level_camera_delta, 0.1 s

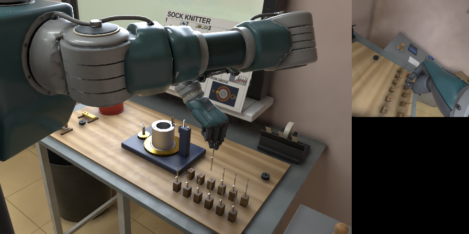R 122 475 718, 7 100 -7, 74 -10 -67, 0, tips 14 42 124, 16 53 126, 6 43 67, -10 40 59, -21 40 54. Base. Camera 636, 2 48 88, 100 -4 0

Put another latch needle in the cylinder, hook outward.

R480462527499471500500t502512495i502487495m500500498r500501498l500500498 B500500500
